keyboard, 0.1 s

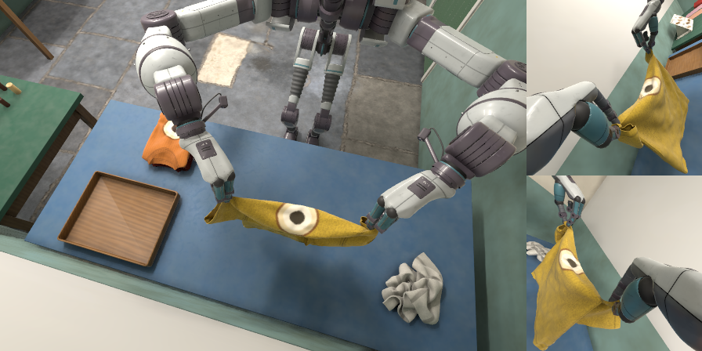R -110 627 215, 3 92 -39, 49 -35 -80, 0, tips 13 50 151, 26 62 154, 9 55 79. L 258 632 144, -21 92 -33, 82 35 45, 0, tips 22 -49 152, 28 -67 154, 9 -56 79. Base. Camera 1053, -2 92 40, 100 2 0

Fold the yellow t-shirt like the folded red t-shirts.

R> a9 f1 s3 k1 e1 L> a6 f1 s8
